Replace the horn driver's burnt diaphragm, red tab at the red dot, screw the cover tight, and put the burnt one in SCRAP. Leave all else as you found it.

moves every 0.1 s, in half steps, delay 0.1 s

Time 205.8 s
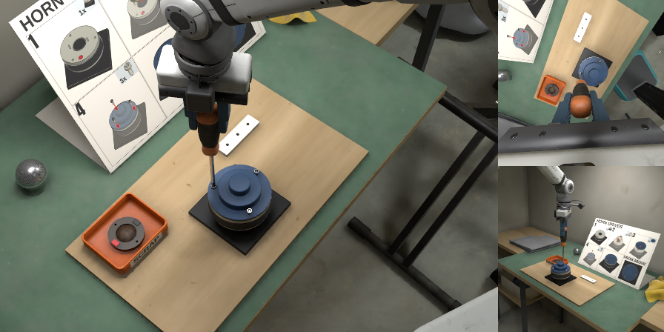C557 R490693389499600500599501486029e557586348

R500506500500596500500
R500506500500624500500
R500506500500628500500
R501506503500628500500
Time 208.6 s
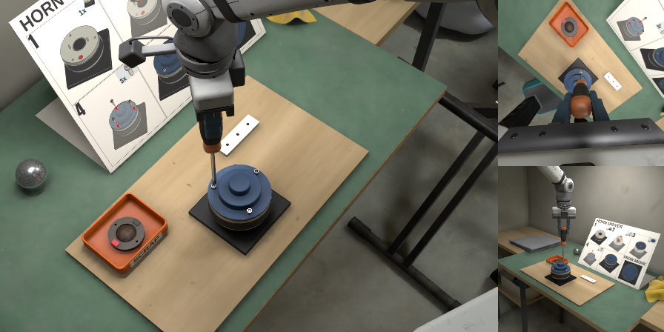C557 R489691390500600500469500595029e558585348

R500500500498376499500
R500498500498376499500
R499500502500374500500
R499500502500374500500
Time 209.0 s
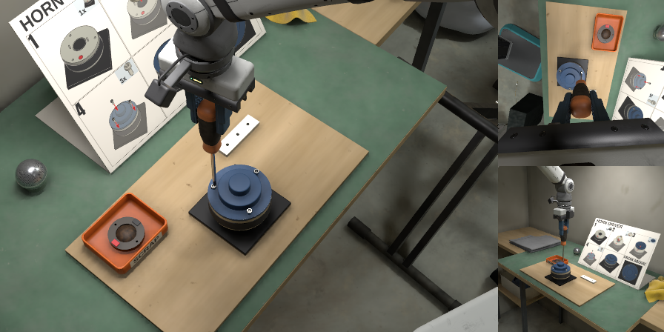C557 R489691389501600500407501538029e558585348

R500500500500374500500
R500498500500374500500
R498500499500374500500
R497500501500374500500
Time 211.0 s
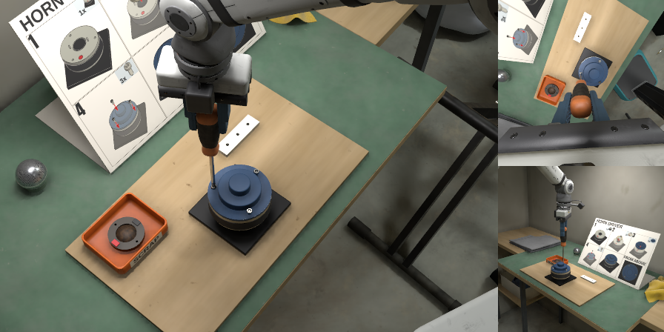C557 R490693389500600500599501486029e557586348

R500506500500596500500
R500506500500624500500
R499506502500626500500
R501506503500628500500
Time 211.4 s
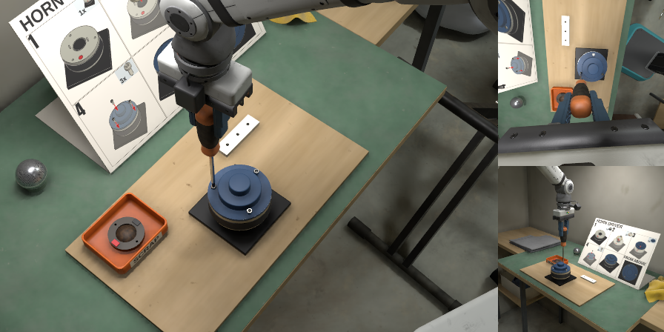C557 R490693389500600501579501439029e557586348

R501506503500628500500
R502506501500628500500
R502506501500628500500
R502506501500628500500
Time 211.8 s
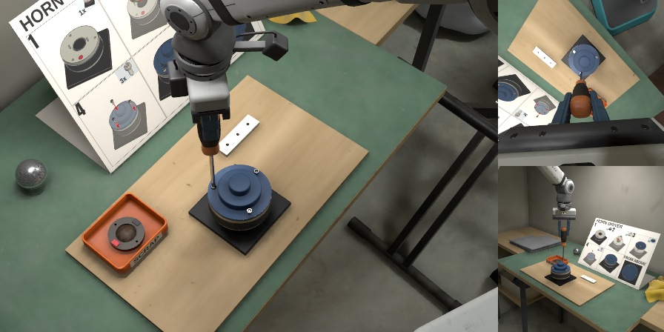C557 R490693388500600500516500401029e557586348

R501506503500628500500
R502506501500628500500
R502506501500628500500
R502506501500628500500
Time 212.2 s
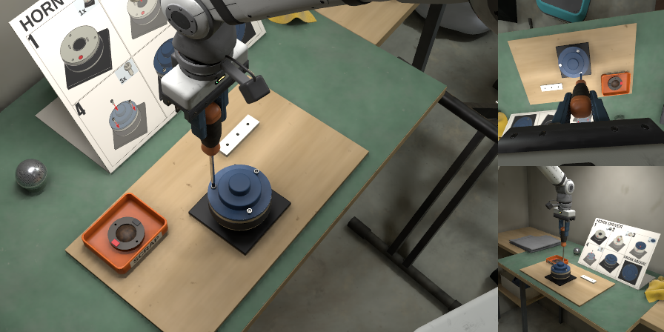C557 R489693388500600500427500432029e557586349

R502506501500628500500
R502506501500628500500
R502506501501628498500
R502506501501628498500
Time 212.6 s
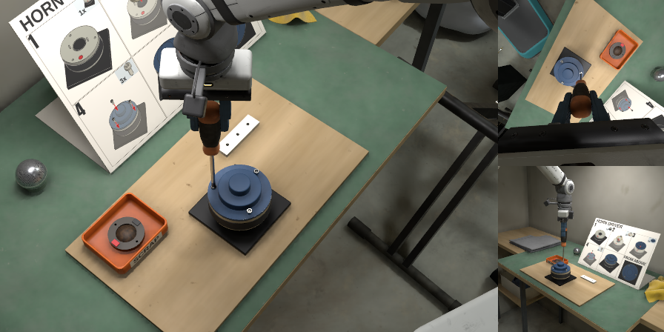C557 R489693389500600500401500512029e557586348

R503506499501626498500
R503506499500626500500
R501506498500628500500
R500506500501628498500
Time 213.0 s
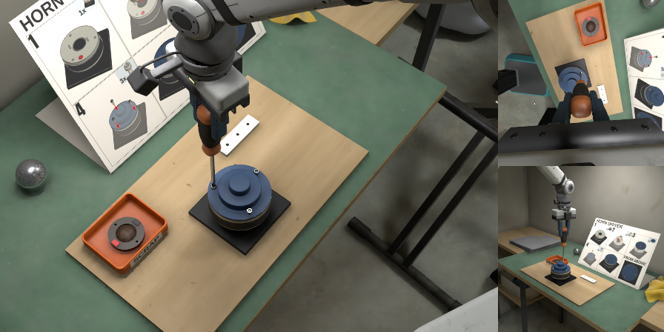C557 R489693390500600499445500583029e557586348

R500504500501620498500
R500498500500582500500
R500490500500530500500
R500488500500460500500
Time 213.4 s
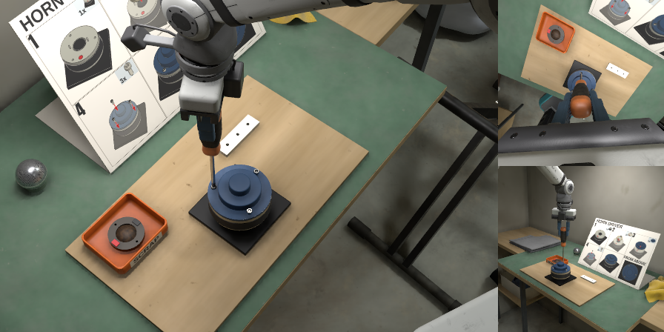C557 R490693390500600499518501598029e557586348

R501492498500406500500
R502498501500378500500
R501498503500374500500
R499498502500376500500
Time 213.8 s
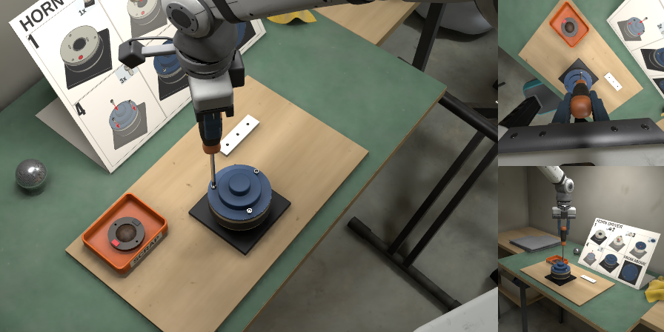C557 R489692390500600499469501595029e558585348

R500498500500376500500
R500500500500374500500
R502500501500374500500
R500500500500374500500
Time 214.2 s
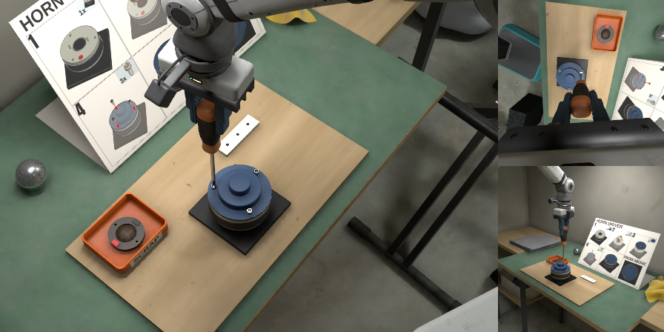C557 R489691389501600500407501538029e558585348

R499498502500374500500
R499498502500374500500
R499498502500374500500
R500500500500374500500
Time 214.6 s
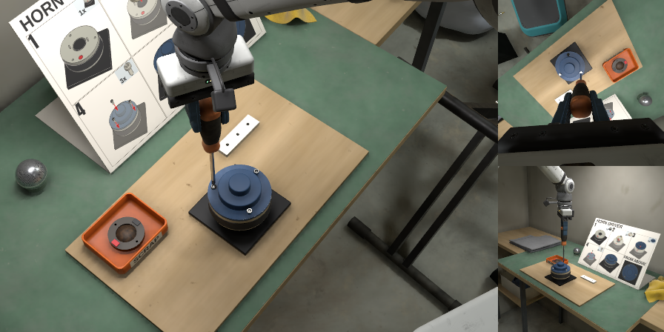C557 R489691389500600500412500453029e558585348

R498500499500374500500
R499500497500376500500
R499500497500376500500
R501498498500374500500
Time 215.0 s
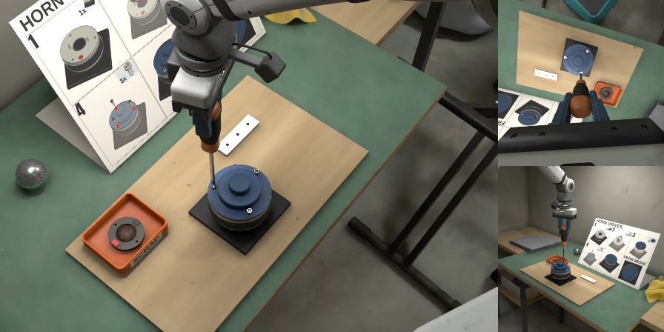C557 R489692388500600500478500402029e557585348

R500498500500374500500
R498500499500374500500
R498502499502374501500
R499502497502374501500
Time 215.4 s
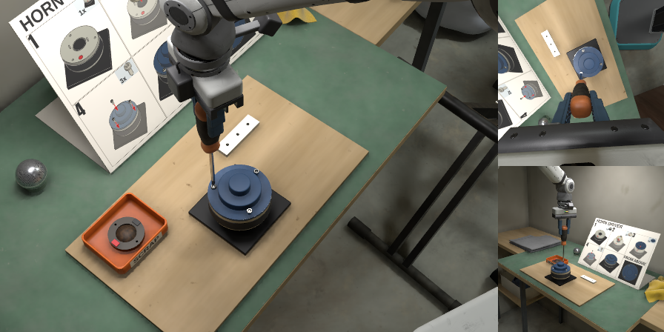C557 R490691389500600500560500420029e557586348

R501502498500382500500
R501502498500422500500
R500504500
R502506501500494500500
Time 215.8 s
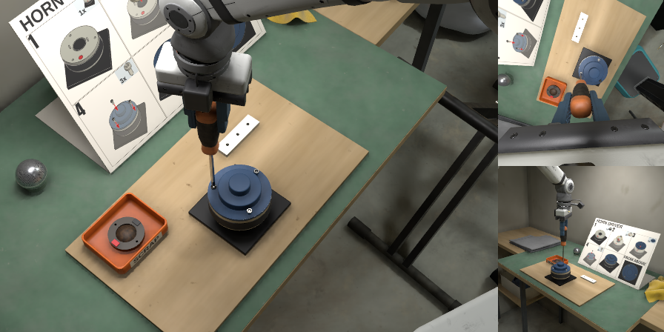C557 R490692389500600500599500484029e557586348

R503508499
hold
hold
hold
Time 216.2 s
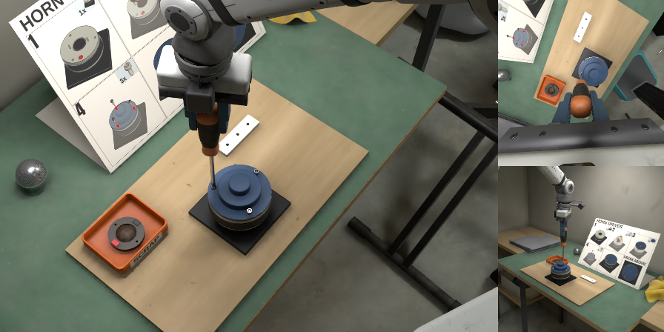C557 R490693389499600500599501487029e557586348

R500506500500548500500
R500506500500594500500
R499506502500620500500
R499506502500622500500
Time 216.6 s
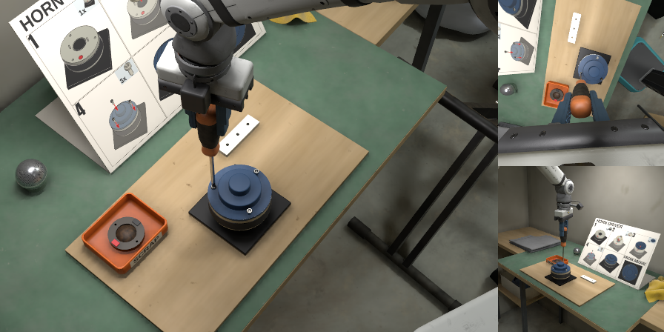C557 R490693389499600500591501458029e557586348

R499506502500624500500
R499506502500624500500
R499506502500624500500
R501506503500624500500
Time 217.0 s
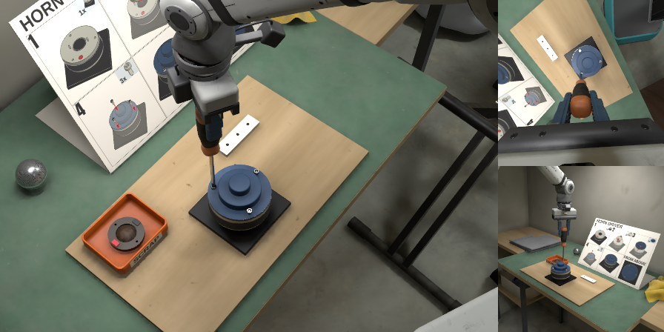C557 R490693388500600500530500405029e557586349

R502506501502624501500
R502506501502624501500
R502506501500622500500
R501506503500622500500
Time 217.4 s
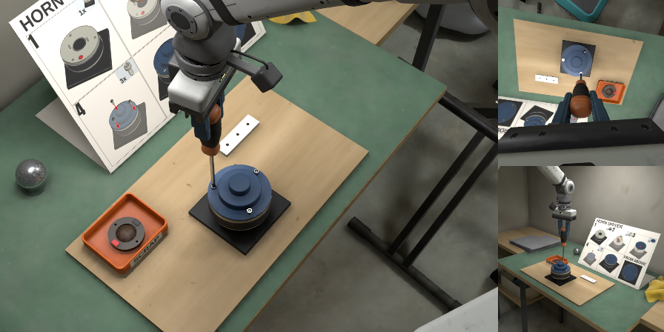C557 R489693388500600500449500414029e557586348

R502506501500624500500
R502506501500620500500
R502508501500604500500
R502508501501586498500
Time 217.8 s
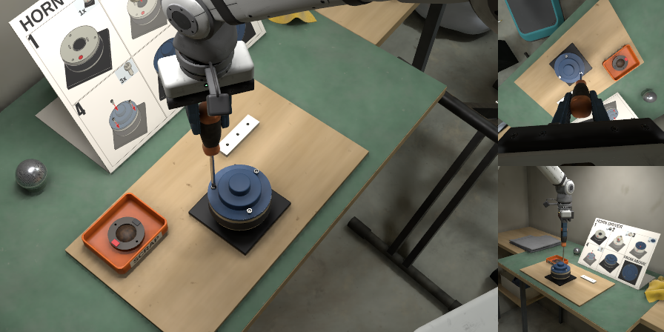C557 R489693389500600500402500480029e557586349

R502508501501576498500
R503508499501572498500
R503508499500572500500
R502508501501572498500
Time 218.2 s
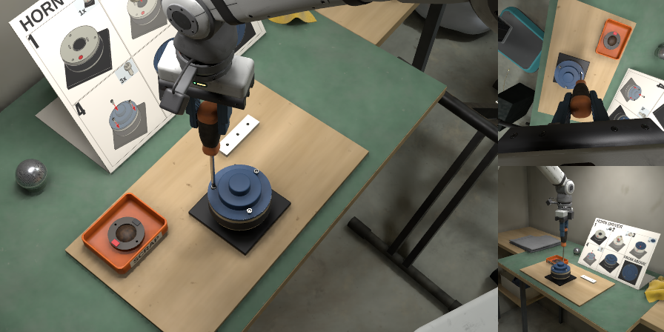C557 R489693389500600499406500534029e557586349

R500508500501574498500
R500508500501574498500
R501508498500574500500
R501508498500570500500
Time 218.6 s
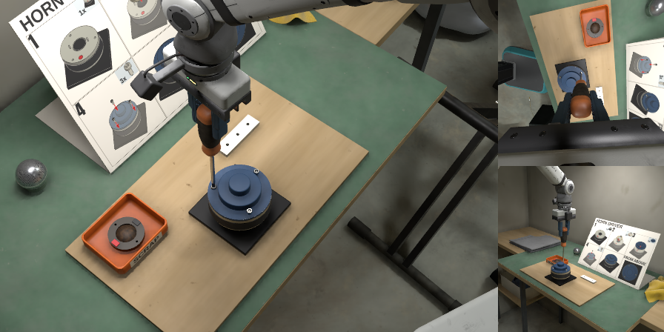C557 R489693390500600499433501574029e557586348

R500508500500556500500
R500508500500538500500
R500508500500530500500
R500508500500528500500
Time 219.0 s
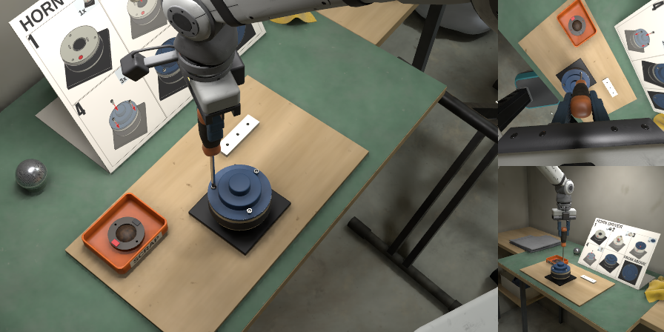C557 R489693390500600499464501593029e557586348

R500508500500528500500
R500508500500526500500
R502508501500518500500
hold
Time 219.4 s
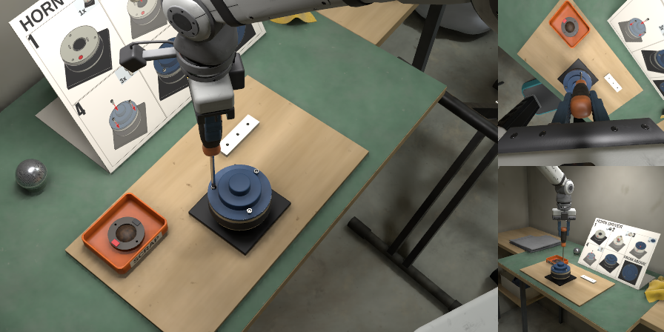C557 R489693390500600499479501598029e557586348

hold
R500508500
hold
R500508500501498498500
R500506500501488498500
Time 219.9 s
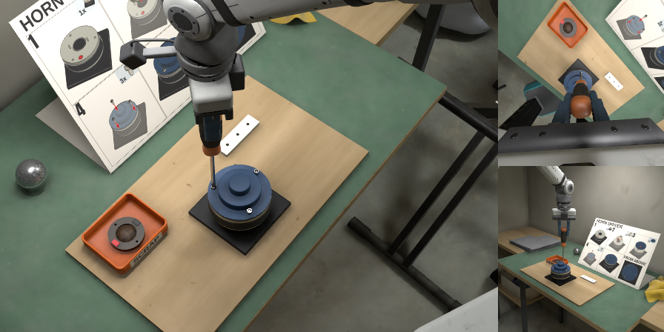C557 R489693390500600499482501598029e557586348

R502500501500484500500
R502492501
R503480499500472500500
R499468497501430498500
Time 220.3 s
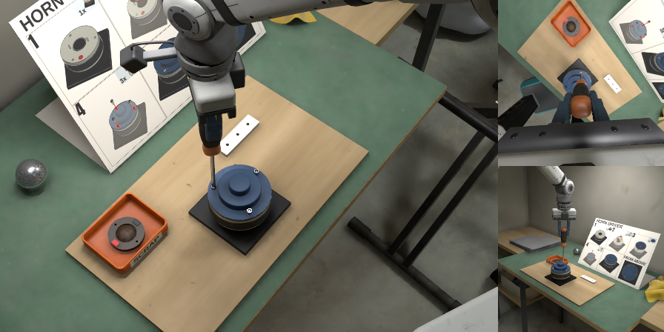C557 R489693390500600499474501597029e557585348

R498464492501394498500
R496464488500382500500
R498472482500380500500
R500484478500380500500
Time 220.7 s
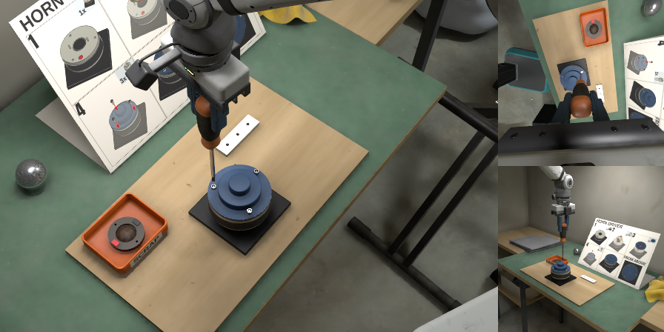C557 R489686388501600500424501564029e560583346

R504494476498380499500
R506498473498382499500
R511498472500382500500
R518500471500380500500
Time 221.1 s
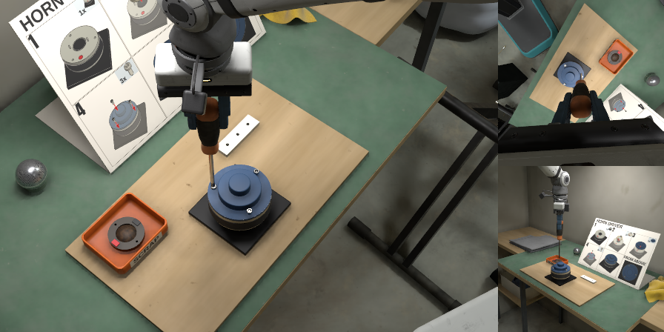C557 R489684383501600500401501487029e561582344

R522500476500380500500
R525500480500380500500
R527498484500380500500
R531498489500380500500
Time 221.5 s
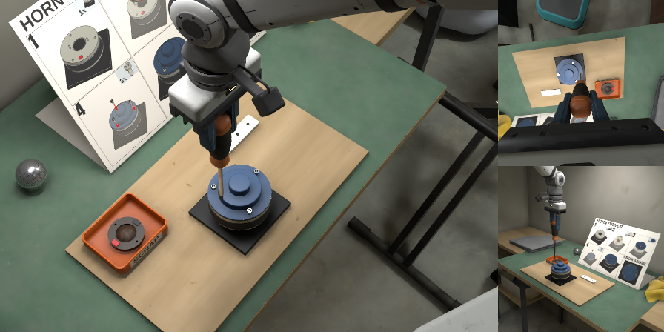C557 R494684377500600501442501418029e565579340

R529500495500380500500
R528502501500380500500
R522502502501380498500
R519500503501380498500
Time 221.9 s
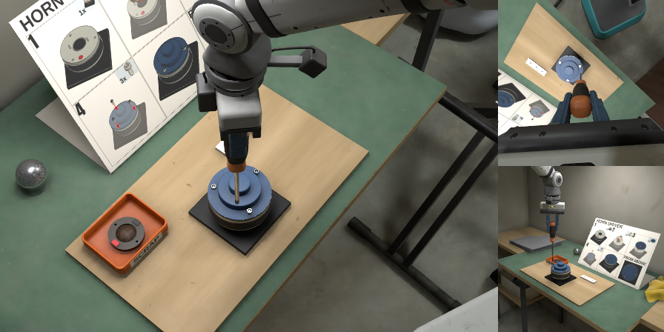C557 R500684376499600500521501402029e569577339

R513500501500380500500
R511500502500380500500
R506502502500404500500
R502500501500448500500
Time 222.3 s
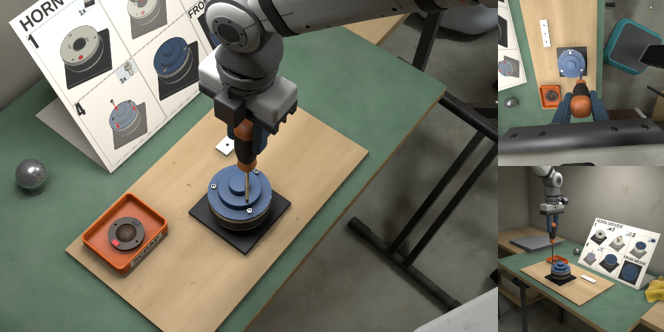C557 R503685377499600500581501441029e571576339

R500500500
hold
hold
R502510501500492500500
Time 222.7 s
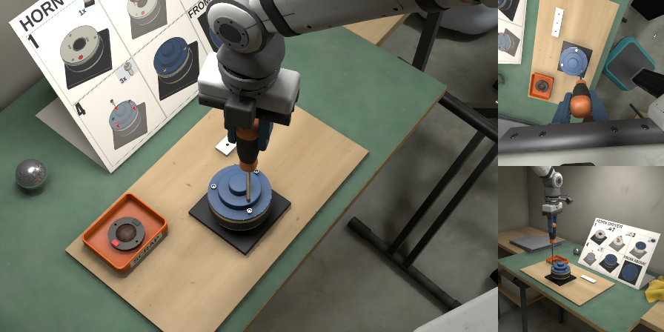C557 R504685378499600500596501471029e571576339

R503522502500482500500
R503528502500476500500
R502522501500478500500
R500516500500486500500
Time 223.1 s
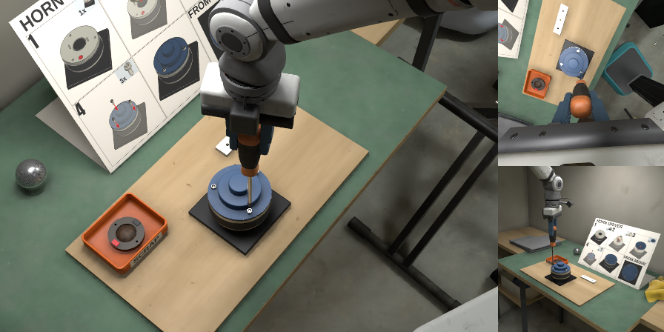C557 R504689378500600500598500483029e569577340

R501512498
R501510498
R501508498
R500506500
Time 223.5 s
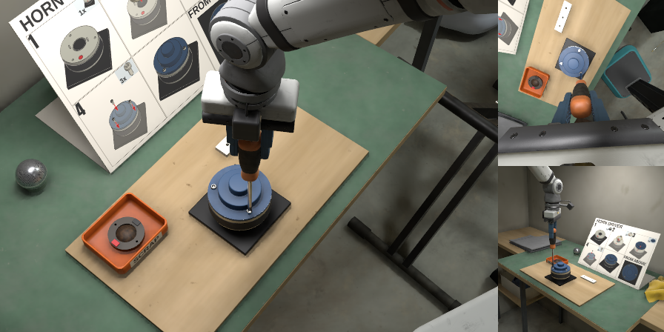C557 R504692378500600500599500487029e568578341

R501508498
hold
hold
hold
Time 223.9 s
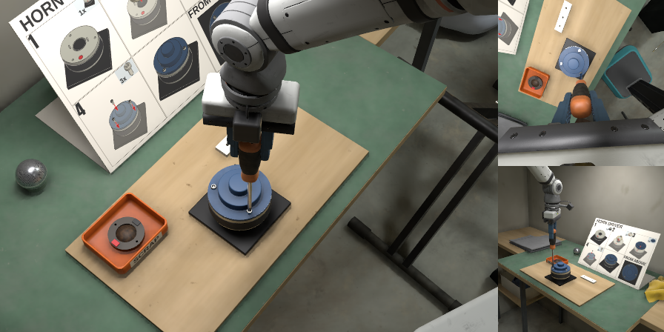C557 R504692378499600500599501487029e568578341

hold
R500506500500548500500
R500506500500596500500
R500506500500624500500
R501506503498626499500
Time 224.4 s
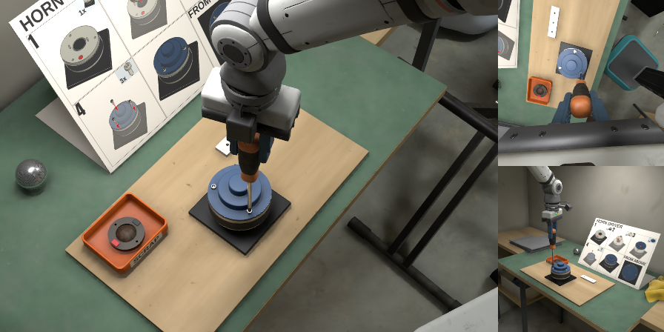C557 R504692378499600501591501458029e568578341

R501506503498626499500
R499506502500626500500
R500506500500626500500
R500506500500626500500
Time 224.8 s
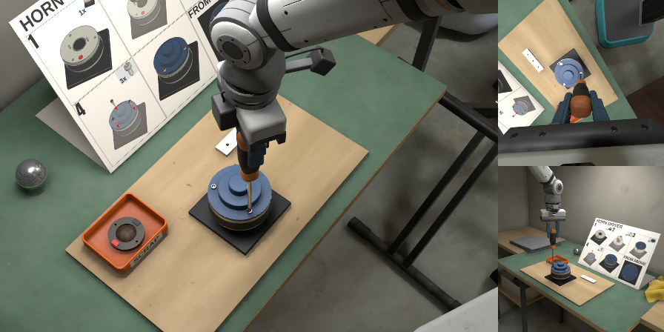C557 R504692377500600500527500404029e567578341

R502506501500628500500
R502506501500628500500
R502506501500628500500
R501506503500626500500
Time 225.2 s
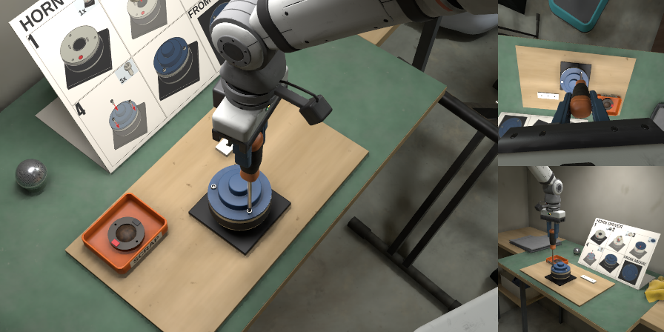C557 R503692377500600500444500417029e568578341

R501506503500626500500
R502506501500626500500
R502506501500628500500
R502506501501628498500
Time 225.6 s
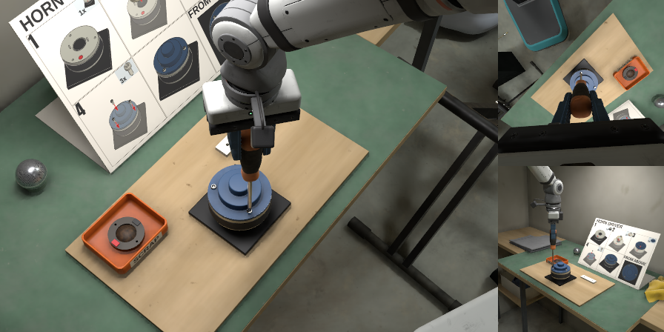C557 R503692378500600500401500489029e568578341

R500506500501626498500
R500506500501626498500
R503506499501626498500
R503506499500626500500
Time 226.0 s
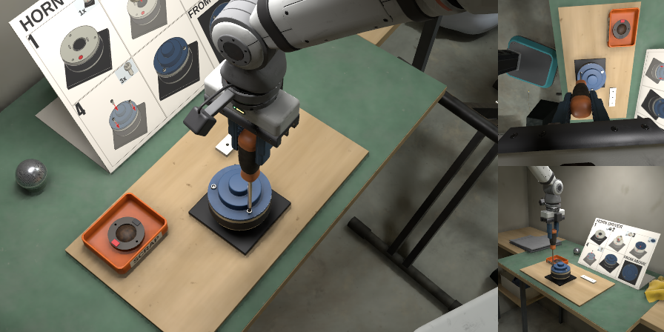C557 R503692378500600499427501569029e568578341

R501506498500626500500
R501506498501620498500
R500498500501580498500
R500490500500528500500
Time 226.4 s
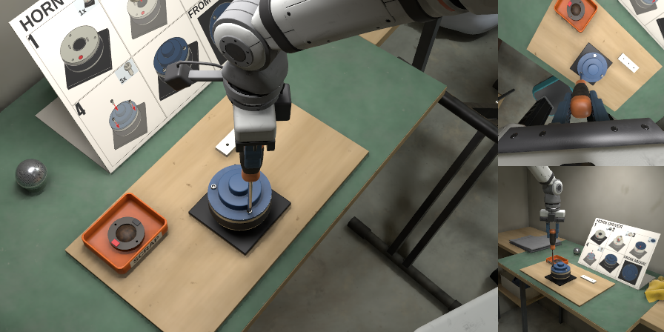C557 R503692379500600499503501600029e568578341

R502490501500460500500
R502492501500408500500
R502498501500380500500
R499500502500374500500
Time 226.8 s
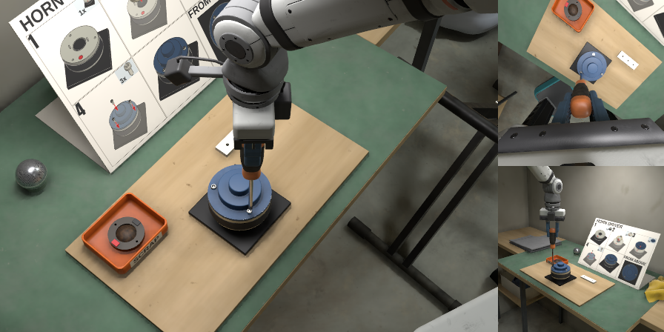C557 R504691379500600499488501599029e568578340

R500500500500374500500
R500498500500374500500
R500498500500376500500
R499498502500376500500
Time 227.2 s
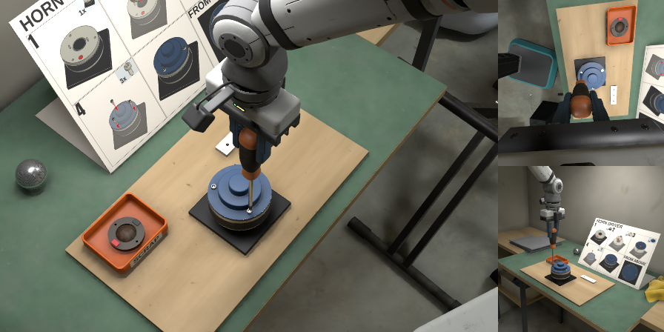C557 R503691378500600500416501555029e568578340

R499500502500374500500
R500500500500374500500
R500500500500374500500
R498498499500374500500
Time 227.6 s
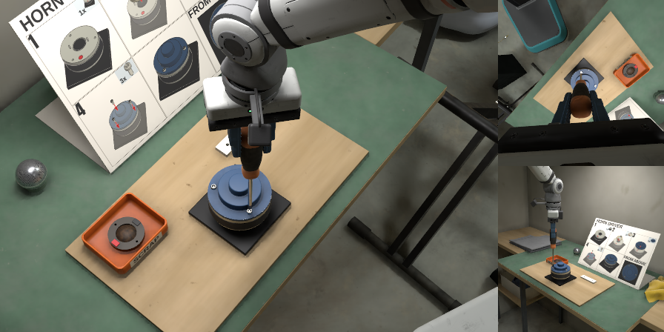C557 R503691378501600500404501472029e568578341

R498498499500374500500
R498500499500374500500
R499500497500374500500
R498500499500374500500
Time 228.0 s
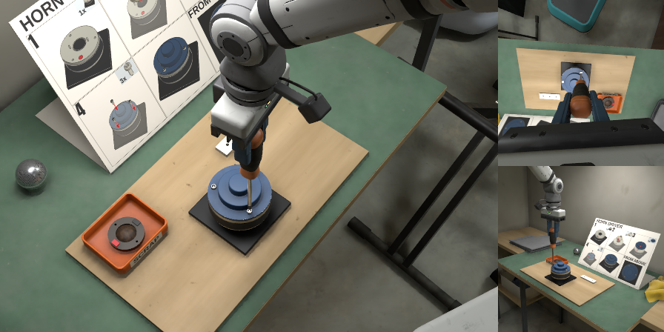C557 R503691377500600500460500408029e568578341

R498500499500374500500
R500500500500374500500
R501500498500374500500
R501500498502376501500
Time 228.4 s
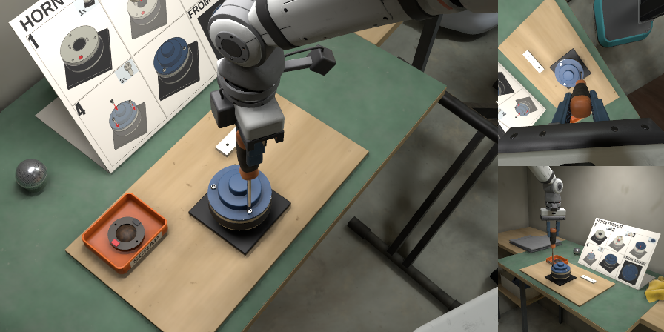C557 R504691377500600500544500410029e568578341

R501500498502376501500
R503502499500382500500
R502502501500422500500
R500504500500468500500
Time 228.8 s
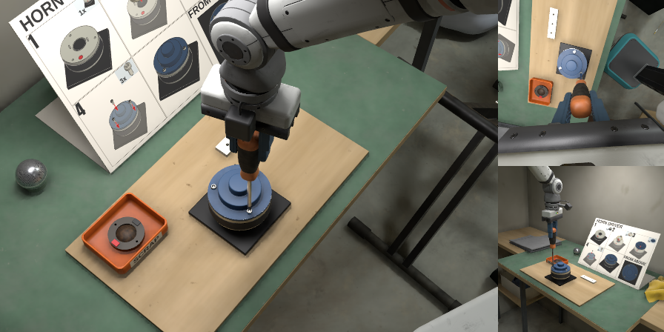C557 R504691378499600500597501474029e568578340

R500506500500494500500
R500510500
hold
hold
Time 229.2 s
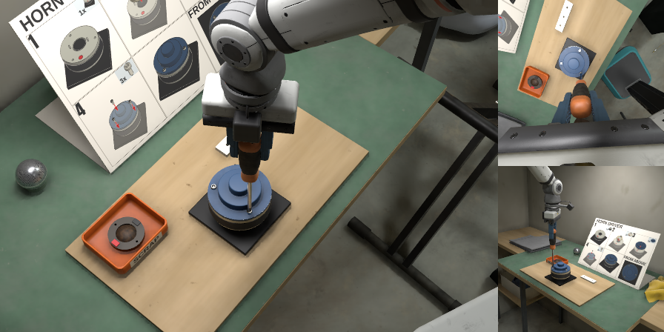C557 R504692378499600500599501488029e567578341

R500506500500548500500
R500506500500596500500
R500506500500624500500
R499506502500628500500
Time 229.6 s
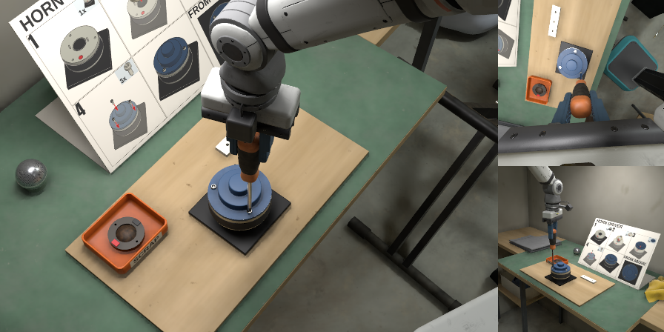C557 R504692378499600500591501460029e567578341

R501506503500628500500
R501504503500628500500
R501504503500628500500
R502504501500628500500
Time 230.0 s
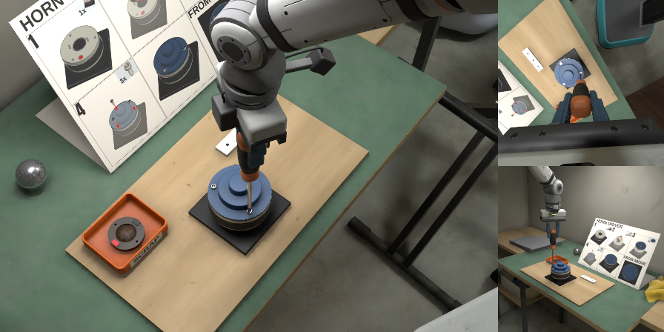C557 R504692377500600500528500404029e567578341

R502504501501628498500
R502506501501628498500
R502506501501628498500
R502506501500628500500
